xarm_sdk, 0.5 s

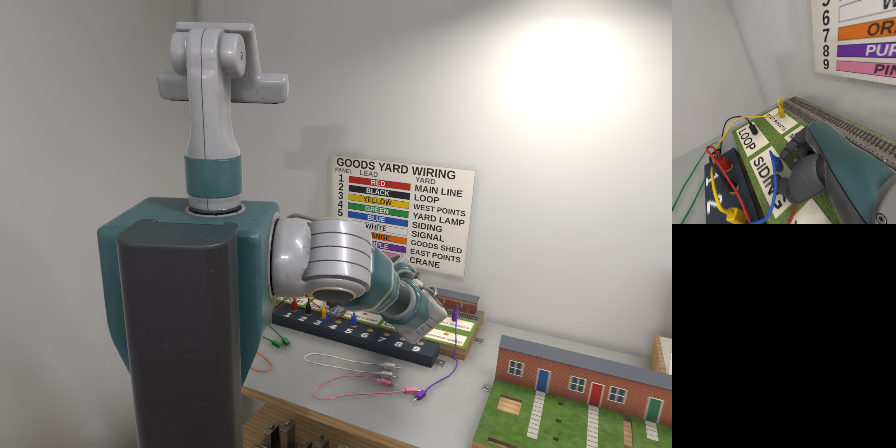R 678 -134 46, -20 72 -66, 97 26 -2, 13, tips 15 27 124, 16 67 125, 7 43 73, -10 41 62, -21 39 58. Camera -616 -199 675, 95 4 -30, 5 -100 2
arm.set_servo_cartesian([677.8, -133.8, 45.8, -178.5, -48.7, 103.7])
arm.set_gripper_position(116)
arm.move_thumb(15.1, 27.1, 124.0)
arm.move_index(15.6, 67.0, 125.1)
arm.move_middle(6.6, 43.5, 73.3)
arm.move_ring(-9.9, 41.2, 62.1)
arm.move_little(-21.4, 39.4, 58.4)

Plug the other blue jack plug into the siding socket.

arm.set_servo_cartesian([681.0, -146.8, 58.2, -178.5, -48.4, 103.7])
arm.set_gripper_position(110)
arm.move_thumb(14.7, 26.9, 123.9)
arm.move_index(14.4, 66.3, 125.1)
arm.move_middle(6.5, 43.9, 73.6)
arm.move_ring(-9.9, 41.3, 65.1)
arm.move_little(-21.3, 39.5, 60.1)
